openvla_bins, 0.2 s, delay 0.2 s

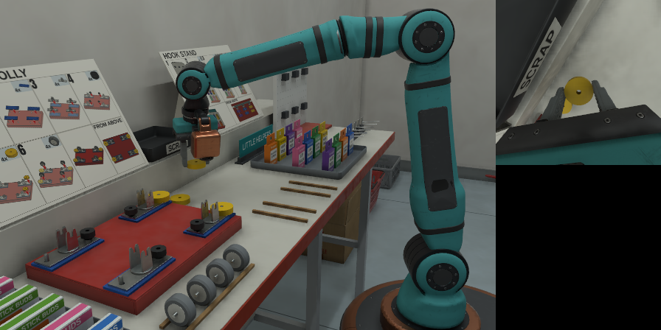R -142 -13 1245, -4 89 45, 94 -13 33, 50. Base. Camera 447, -2 -95 -30

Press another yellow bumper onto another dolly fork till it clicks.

110 133 94 127 133 129 87 128 128 128
